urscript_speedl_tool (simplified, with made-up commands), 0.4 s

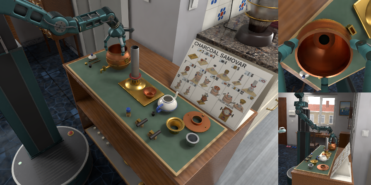R -131 630 1106, 0 100 0, -50 0 -87, 118, tips 0 -69 153, 57 33 153, -58 33 153. Base. Camera 778, 0 67 74, 100 0 0

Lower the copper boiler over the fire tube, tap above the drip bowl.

speedl(in_tool([-0.001, -0.001, -0.019, 0.00, 0.00, 0.00]), a=5)
rq_move(79)
set_thumb([0.000, 0.009, -0.002])
set_index([-0.011, -0.007, -0.007])
set_middle([0.012, -0.006, -0.008])
set_base([0.000, 0.000, 0.000])
